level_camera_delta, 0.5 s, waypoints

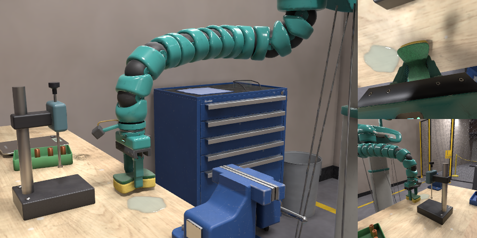R -118 345 928, 0 100 0, -53 0 85, 43. Camera 371, 0 20 98, 100 1 0

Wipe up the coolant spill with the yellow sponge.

R501505499500498501499
